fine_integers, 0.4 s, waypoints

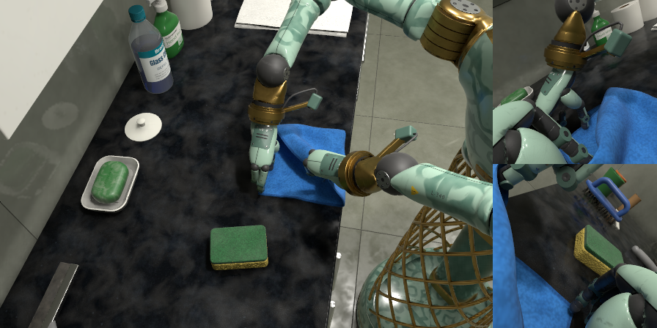R 399 -255 17, 1 0 -100, 78 63 1, 25, tips 12 13 105, 12 65 106, 5 36 62. L 334 -168 78, -24 -26 -94, -57 82 -9, 1, tips 16 -23 105, 18 -36 103, 6 -38 53. Camera 641 166 724, -26 -53 -81, -85 53 -7
39883,-25503,1687,13565,28257,136,2505,1242,1321,10473,1244,6544,10551,536,3629,6207,33362,-16806,7755,8287,-26951,2674,134,1582,-2277,10467,1831,-3554,10312,551,-3788,5273

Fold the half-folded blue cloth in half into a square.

39850,-25373,1236,13768,28193,133,2518,1255,1297,10473,1245,6520,10548,531,3615,6249,33292,-16754,7778,8297,-26935,2706,0,1391,-3345,10237,1594,-2867,9992,552,-3790,5263
